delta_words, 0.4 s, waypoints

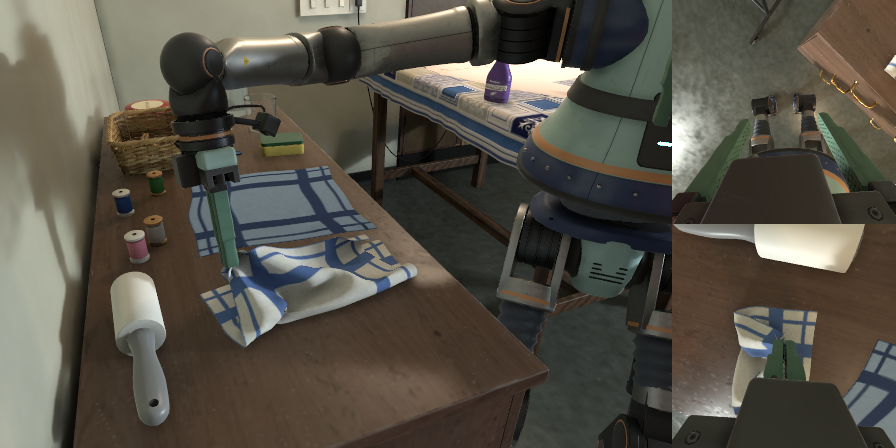R -137 330 499, 10 98 -19, -51 21 84, 2. L 366 141 447, 0 100 0, -92 0 40, 80. Camera 398, 0 50 87, 100 1 0

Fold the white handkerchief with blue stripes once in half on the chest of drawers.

R left 14 down 43 away 6 cw 3 tipright 1 close 2
